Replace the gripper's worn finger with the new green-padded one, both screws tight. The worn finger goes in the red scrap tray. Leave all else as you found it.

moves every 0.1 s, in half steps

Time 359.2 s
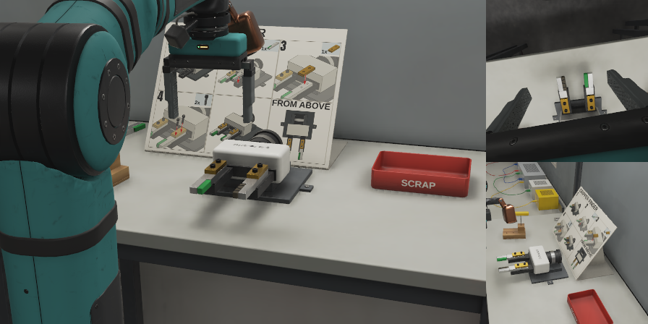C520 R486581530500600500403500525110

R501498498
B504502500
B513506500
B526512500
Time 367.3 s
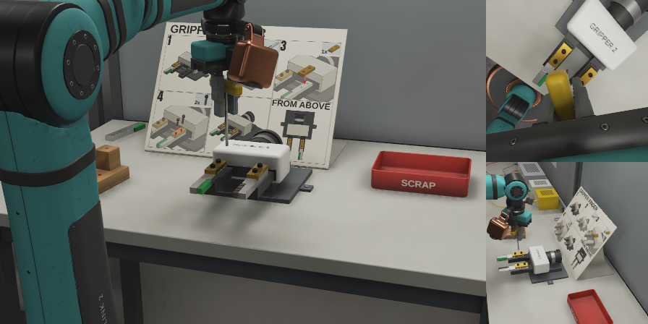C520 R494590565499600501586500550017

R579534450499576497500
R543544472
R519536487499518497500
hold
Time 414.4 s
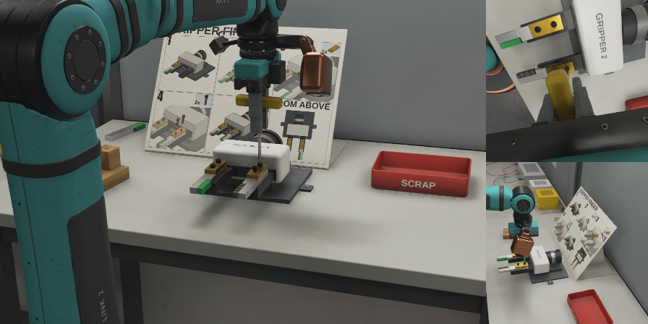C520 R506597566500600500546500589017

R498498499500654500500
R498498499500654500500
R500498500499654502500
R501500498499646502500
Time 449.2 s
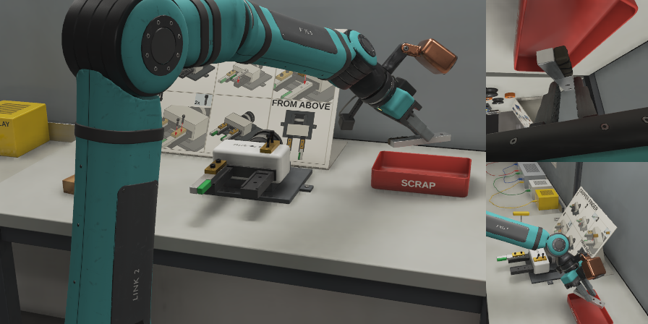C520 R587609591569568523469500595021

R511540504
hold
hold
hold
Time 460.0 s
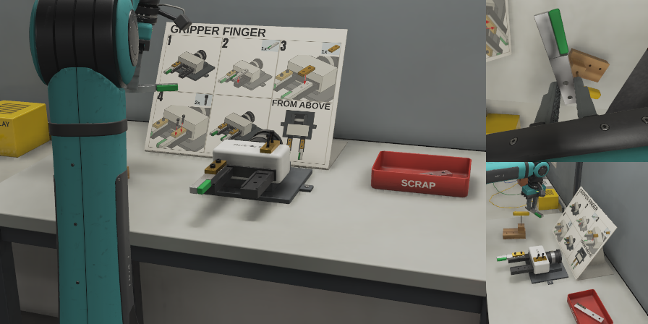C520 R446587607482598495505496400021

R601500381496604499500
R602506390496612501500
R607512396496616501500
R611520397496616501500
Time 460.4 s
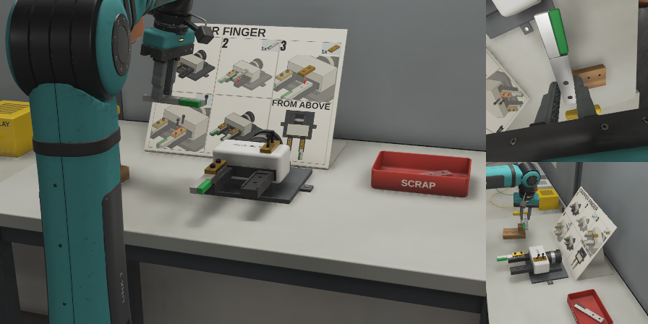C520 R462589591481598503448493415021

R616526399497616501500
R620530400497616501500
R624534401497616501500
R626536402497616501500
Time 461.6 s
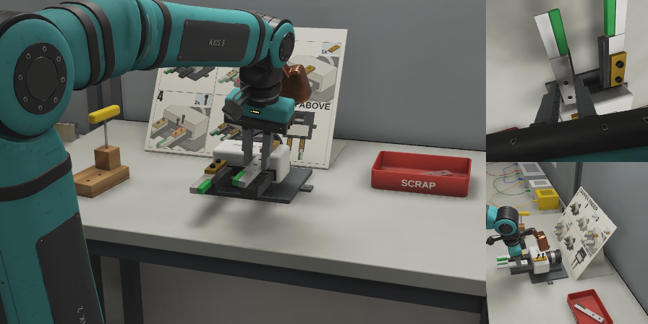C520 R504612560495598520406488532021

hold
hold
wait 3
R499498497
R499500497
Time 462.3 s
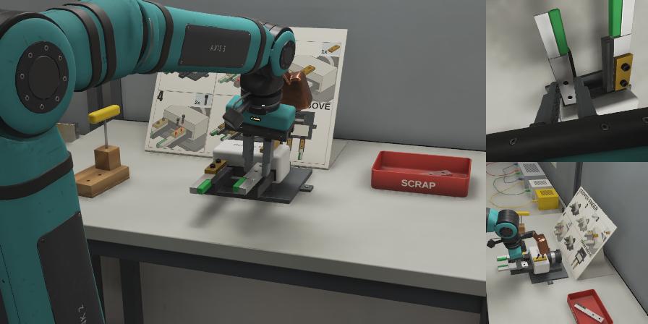C520 R505614560494598520406488533021

R497500497
hold
hold
R498498499
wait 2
R498500499501500498500
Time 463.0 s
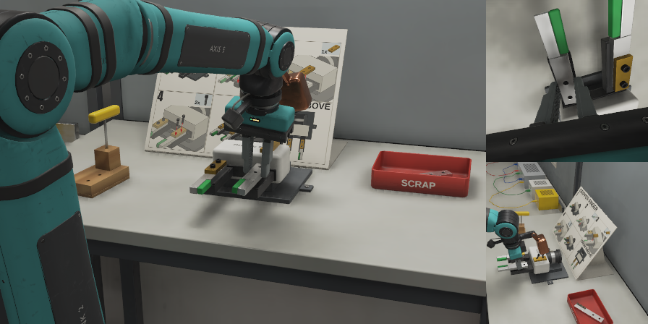C520 R504615560494598520406488533021

R497504501499498496500
R497506501
R498506499
hold
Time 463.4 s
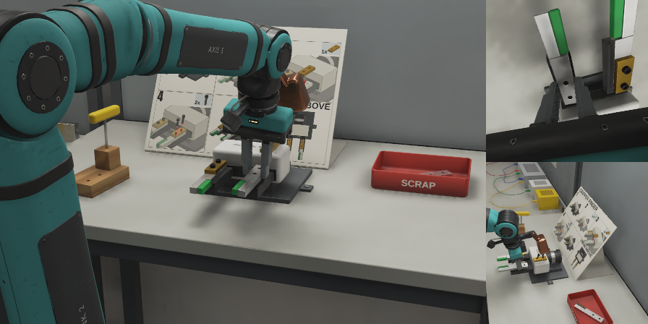C520 R504616561496598520406490532021

R501500496
hold
R503498497
R503498499499500497500
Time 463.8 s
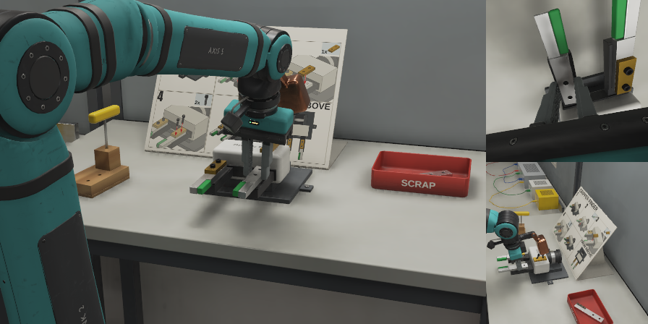C520 R504616560496598520406490532021

R501500498498500493500
R500502500496500486500
R498502499495500482500
R497502501495500484500
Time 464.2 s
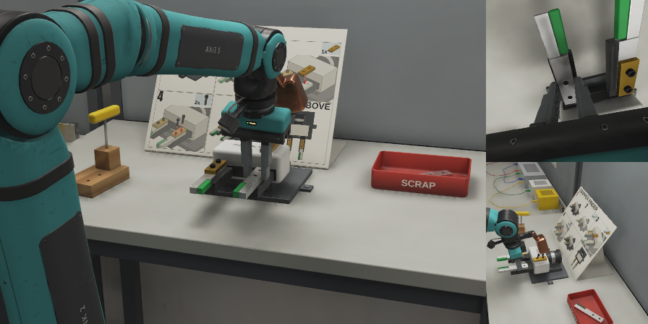C520 R504617560501598518405495532021

R497500501496500486500
hold
hold
hold
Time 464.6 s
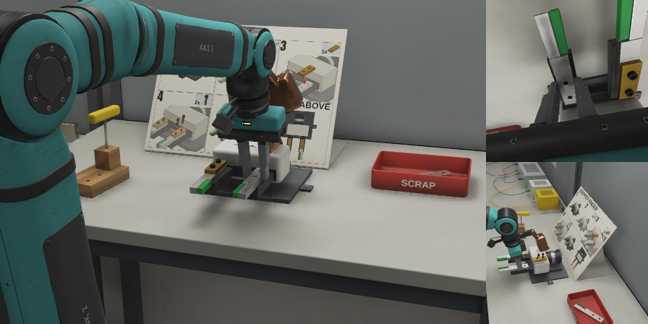C520 R504617561507598517405501532021

hold
R499498497500500500517
hold
hold
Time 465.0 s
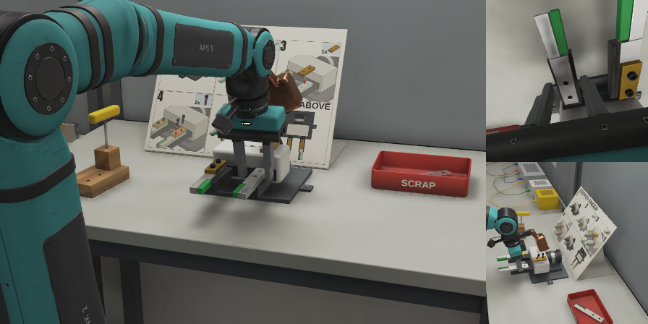C520 R504617561507598516405502532038

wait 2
R500494500507500498500
R501490503514500494500
R501482504528500490500
R502476507538500487500
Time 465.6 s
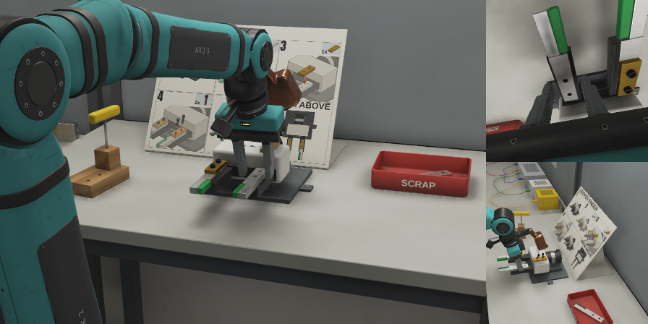C520 R504616561510596525405502532038

R503470509545500485500
R503470511547500486500
R504470514549500484500
R504472514549500484500
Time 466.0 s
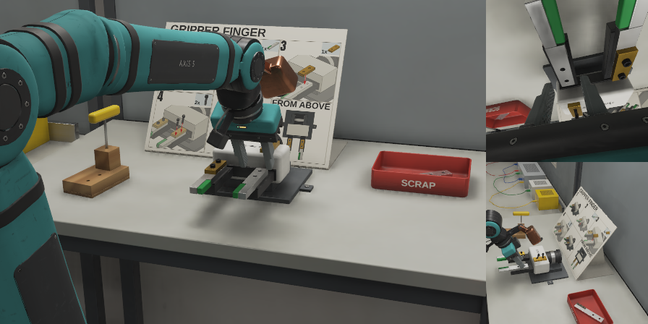C520 R505611563517587547405501533038

R506472514549500484500
R504472514549500484500
R506472514549500484500
R507474519547500484500
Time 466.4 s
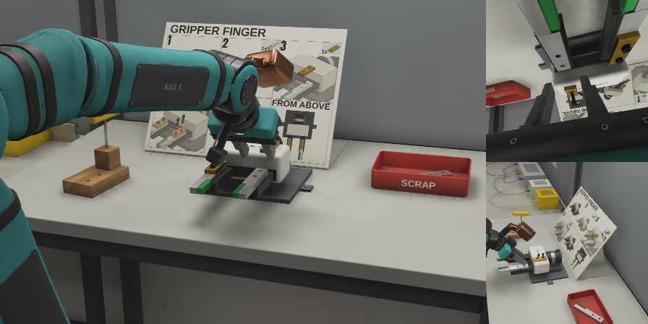C520 R506608566522572565405500532038

R515476538536500486500
R522478562524500491500
R525486573
R524494569
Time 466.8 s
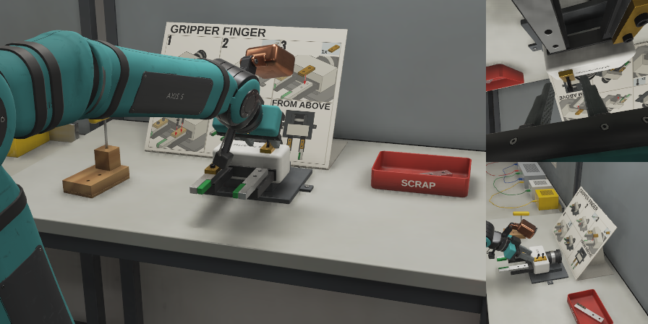C520 R509605575526560576405500532038

R514498547
hold
hold
hold
hold
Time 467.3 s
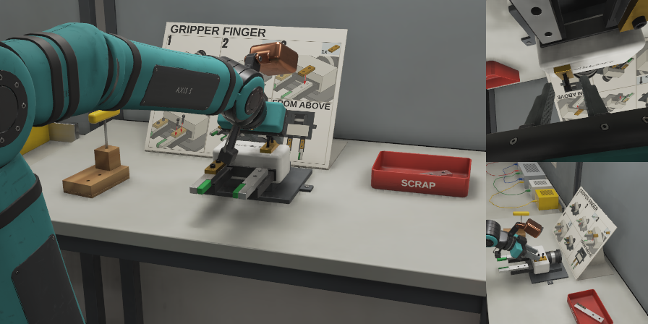C520 R510605580526559576405500532038

R504506508
R505514516
R507518523
R507518523500500500494
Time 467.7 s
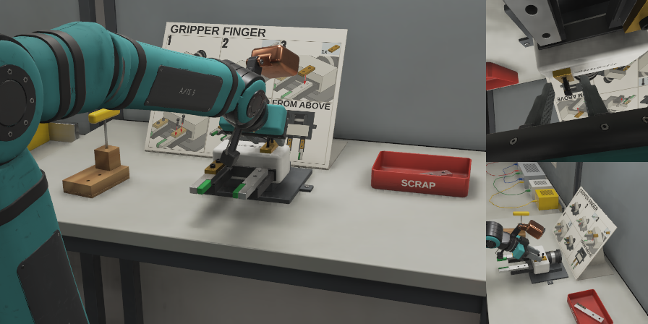C520 R511607582526559576405500532038

R506512514
R504506508
hold
R501498498500500500495
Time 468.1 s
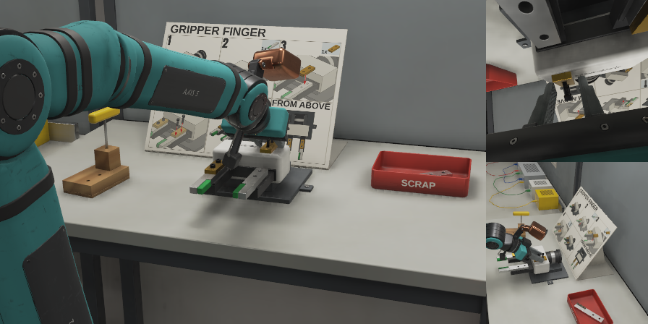C520 R512608584526559576405500532027

hold
R499498497500500500473
hold
hold
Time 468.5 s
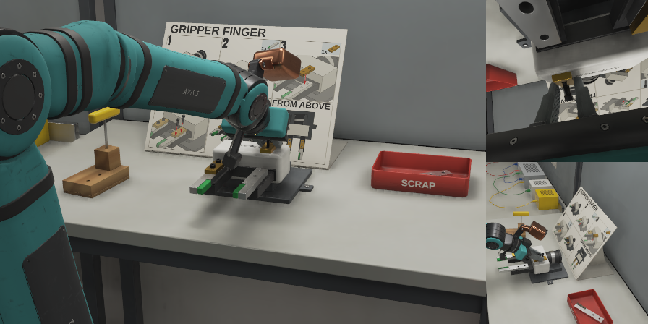C520 R512608584526559576405500532021

hold
hold
hold
R501478498
R499460496
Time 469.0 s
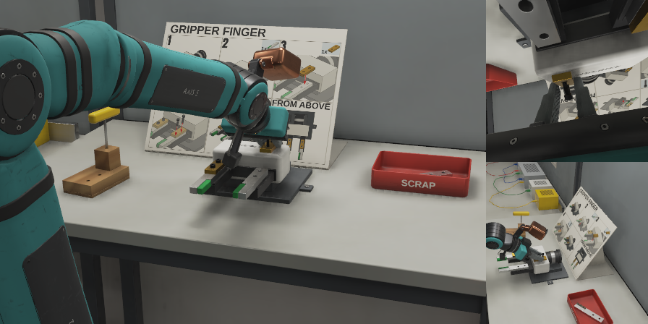C520 R512607584526559576405500532021

R491454474
R482460450
R474474423
R469486406
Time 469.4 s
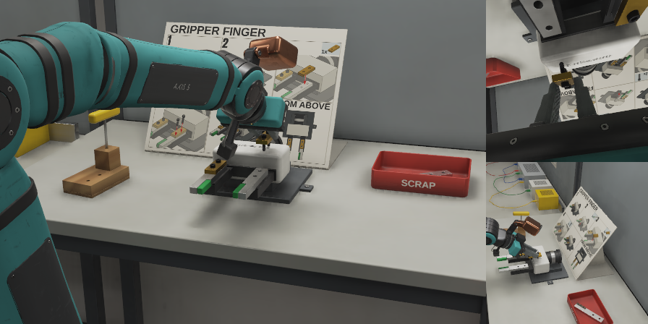C520 R509602576526559576405500532021

R470504409
R474518423
R483532448
R491538470
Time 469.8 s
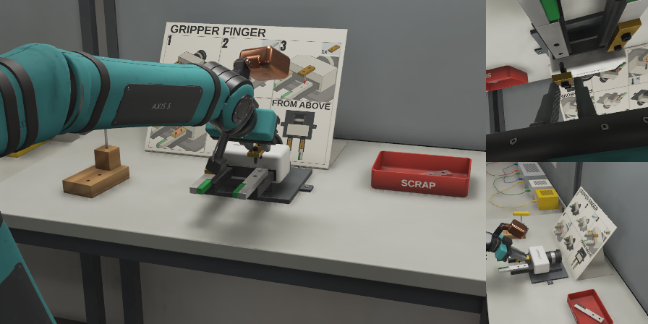C520 R506605565526559576405500532021

R496532486
hold
hold
hold
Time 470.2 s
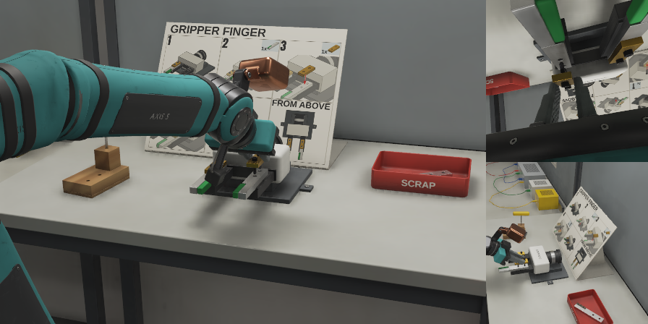C520 R505608564526559576405500532021

hold
R499498497500498500500
R497500497500496500500
R497504497
R498508499500496500500
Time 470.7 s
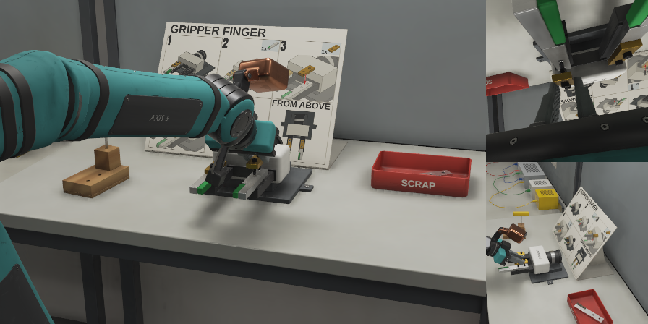C520 R505609564525559577405500531021

R498512499
R500514500
R501514498
R501514498
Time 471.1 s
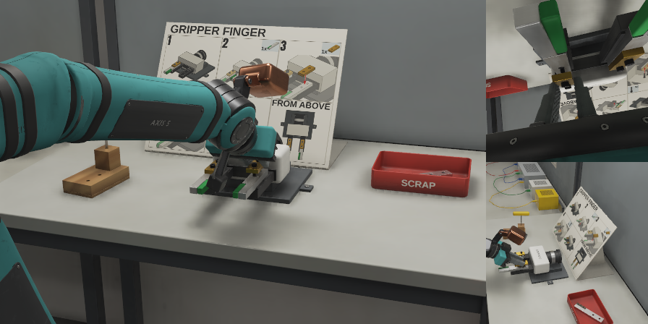C520 R505611564524559577405500530021

R499512497
R499510497
R499508497500502500500
R501504498500504500500
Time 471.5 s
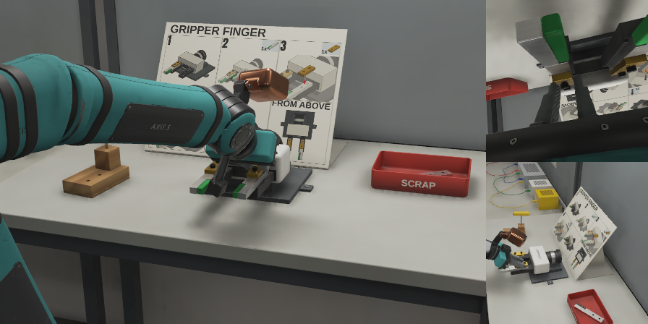C520 R505613564525559577405500531021

hold
hold
hold
hold
hold
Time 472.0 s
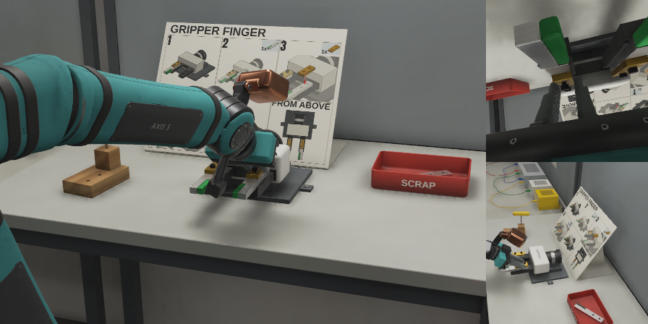C520 R505613564526559576405500532021

R498498499500500500519
hold
hold
R501498498
R501486498
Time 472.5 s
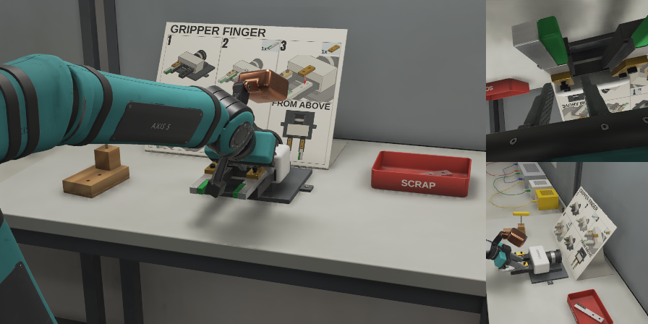C520 R505613564526559576405500532040

R499464497
R483444507496500501500
R458432520488502505500
R431434537479504508500
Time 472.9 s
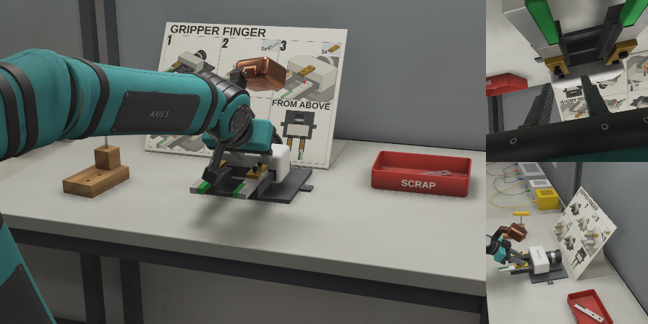C520 R503607565525561575405500532040

R409448548469506511500
R393460558462508513503
R377468568457508516500
R364470572454510519500
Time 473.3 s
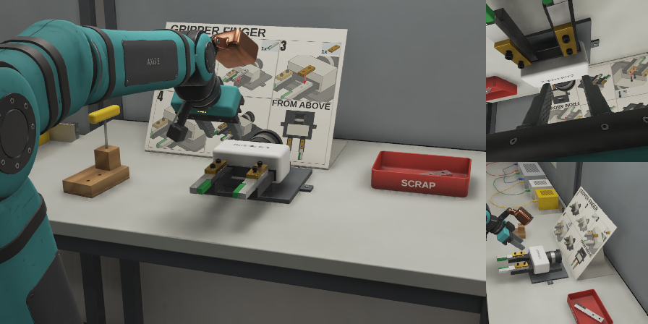C520 R488600573523575562406500535043

R356470576452510520500
R349470578451510522500
R347468577451508522500
R345468576450508524500
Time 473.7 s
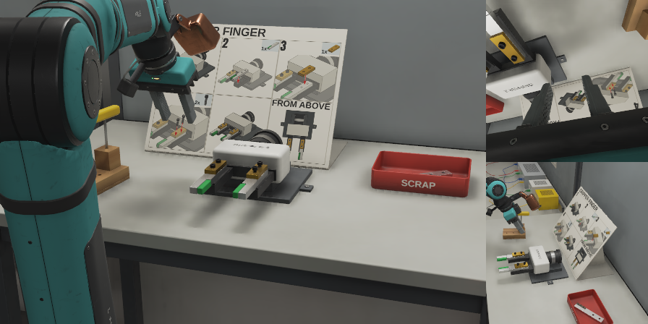C520 R466596585518590539409500540043

R345468576450508524500
R345468576450508526503
R351472572452508525500
R364478565457508524500
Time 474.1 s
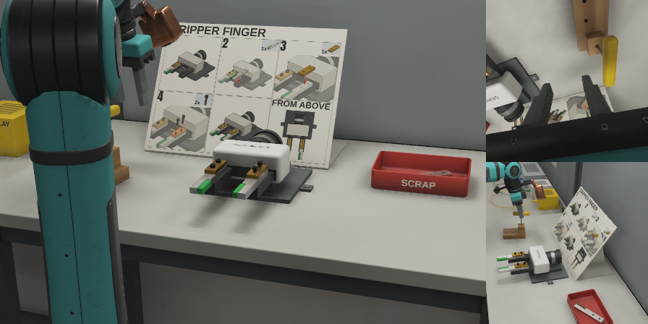C520 R443591597508599514411501545043

R399498547469506519500
R438518529481502513500
R472522510
R491516501
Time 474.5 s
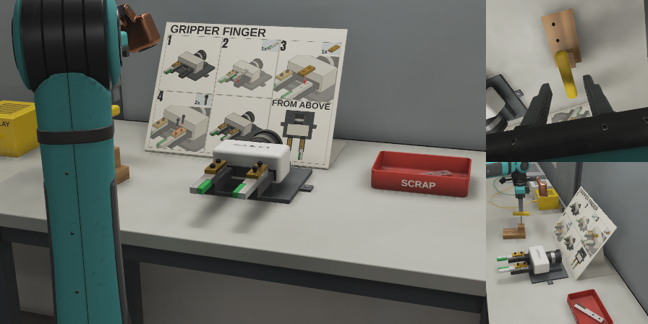C520 R430592603501600500412501547046

hold
hold
hold
hold
hold
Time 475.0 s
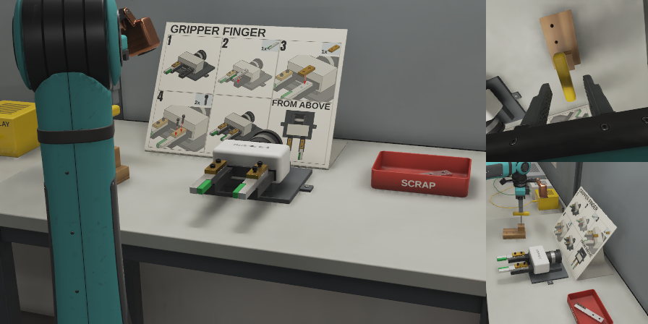C520 R430593603500600500412500547046

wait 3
R503496499
hold
hold
R504522495497500501500
R504548493495500503500
R504578493
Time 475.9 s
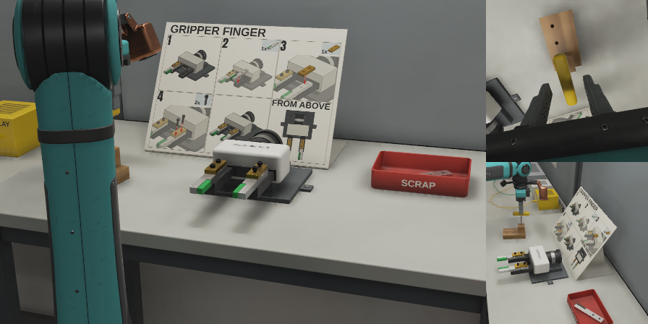C520 R430597603499600499412500547046

R504594495497500501490
R503586497
R503568497500500500482
R501540496
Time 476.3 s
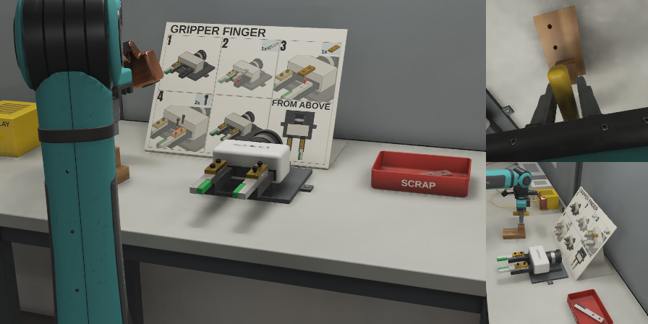C520 R430610603499600498412500547028

R501518496500500500495
R501506496
R501500498500500500477
hold
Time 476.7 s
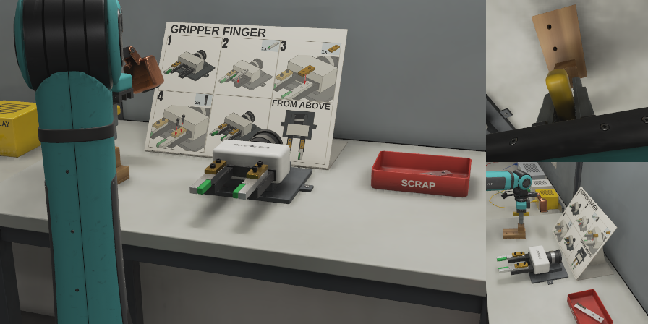C520 R430612603499600498412500547017

hold
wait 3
R501474498
R503448499
R503416497
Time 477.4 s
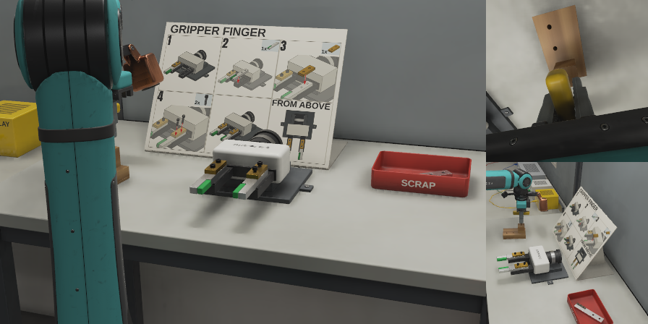C520 R430611603499600497412501547017

R509398492502496501500
R532400479500472500500
R561414461500444500500
R594442442500414500500
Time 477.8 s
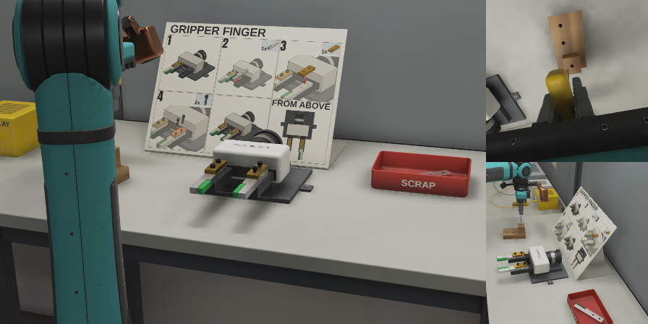C520 R434595601499600498407500537017

R616464428502392501500
R629480419502382501500
R632486416502376501500
R632490416502376501500
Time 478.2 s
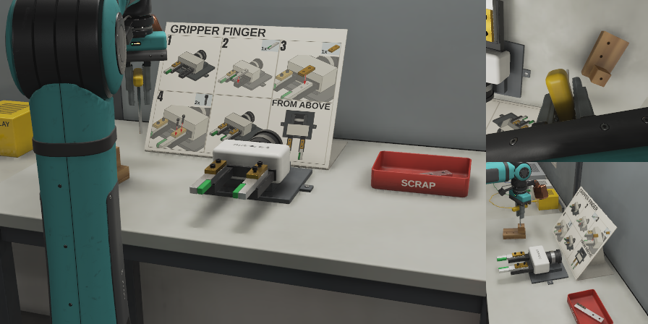C520 R452590590500600499402500478017

R631492418501376498500
R631492418501378498500
R629492419501378498500
R626490421500380500500
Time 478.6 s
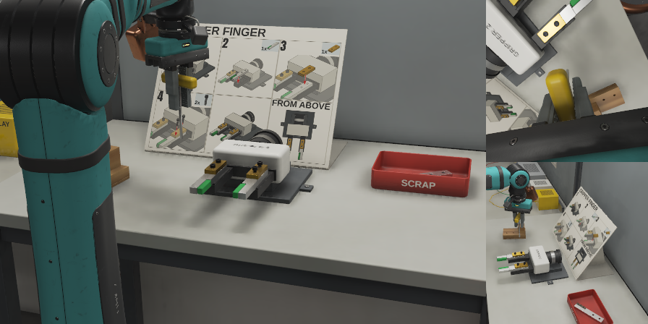C520 R473590578501600500436500423017

R626490421500380500500
R626490423500382500500
R621498423500386500500
R614508427498392499500
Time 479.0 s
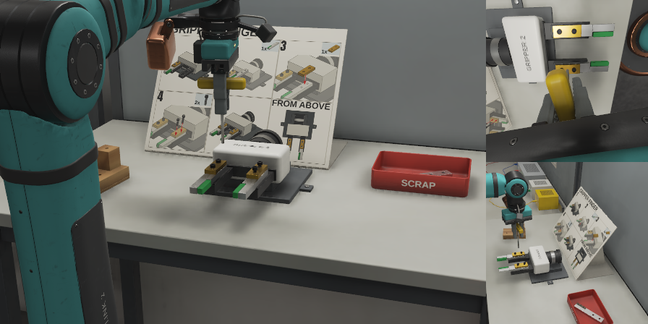C520 R492589566500600501494501400017

R592522441498412499500
R561536461499442497500
R529540480
R511530493
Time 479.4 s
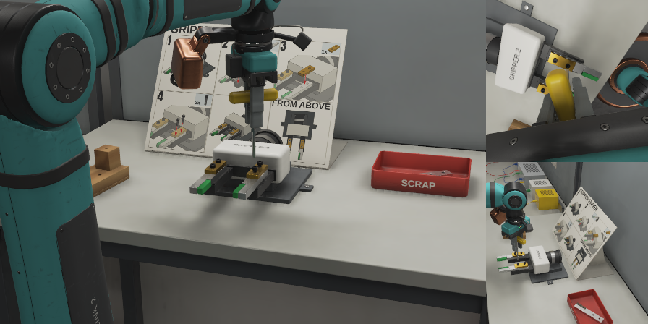C520 R504593559500600500532500405017

R501516496
hold
hold
hold
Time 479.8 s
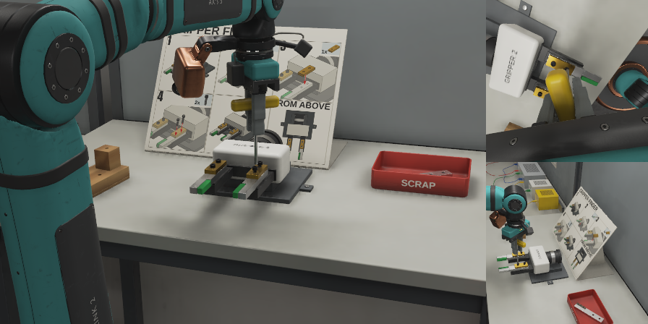C520 R504596559500600500534500406017

hold
hold
hold
R497498501
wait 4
R499500497
R496504499
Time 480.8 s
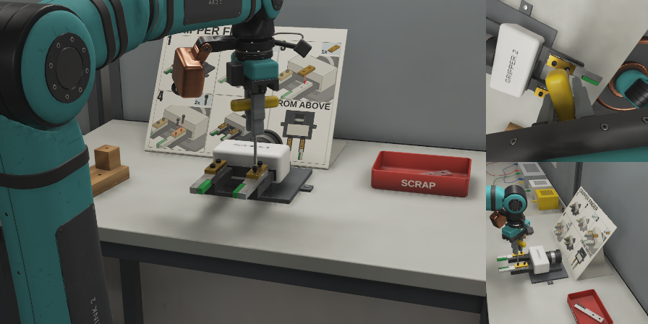C520 R504596559500600500534500406017

R496508499
R496512499
R499510497
hold
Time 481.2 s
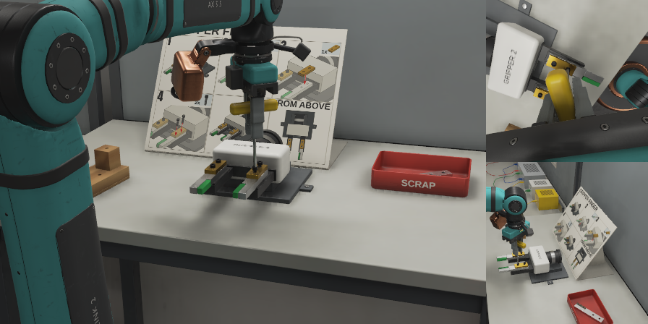C520 R504597559500600500533500406017

hold
hold
R501500498500546500500
R501500498500590500500
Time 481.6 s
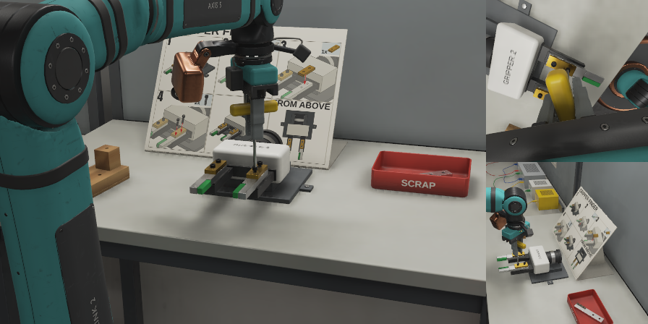C520 R504598559500600500530500405017

R501500498500630500500
R501500498500644500500
R501500498500650500500
R499500497500652500500
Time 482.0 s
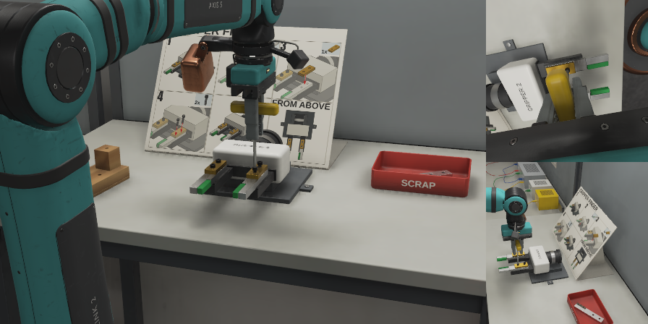C520 R504598559500600500461500408017

R499500497500652500500
R499500497501652498500
R499500497501652498500
R499500497501652498500
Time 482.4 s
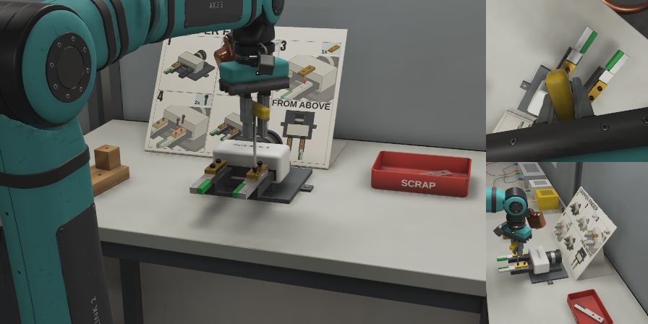C520 R504598559500600499406500465017

R499500497501652498500
R499500497501652498500
R497500497500654500500
R497500497500654500500
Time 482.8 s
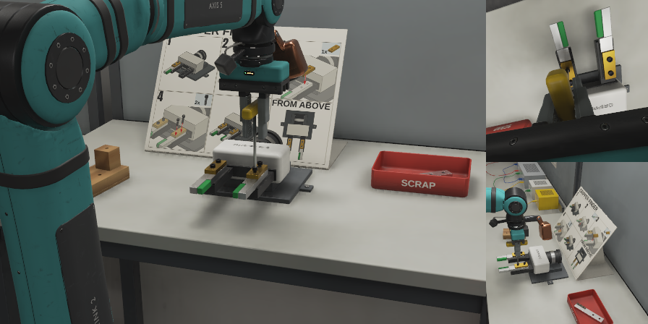C520 R504598559500600500410500544017

R497500497500654500500
R497500497500652500500
R496500499500652500500
R496500499498650499500
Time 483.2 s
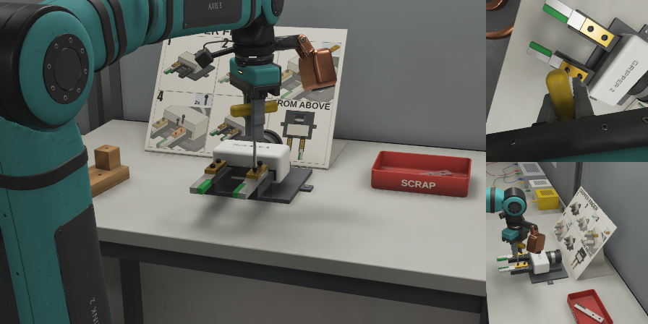C520 R504598559500600501462499592017

R498500499498652499500
R498500499499652502500
R498500499499652502500
R498500499499652502500
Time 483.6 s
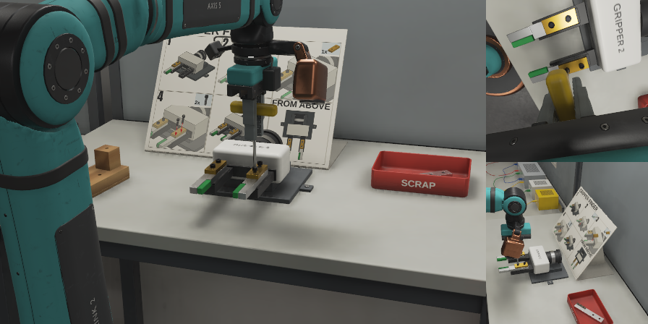C520 R503598559500600500550499587017

R498500499499652502500
R498500499499652502500
R498500499500652500500
R498498499500644500500
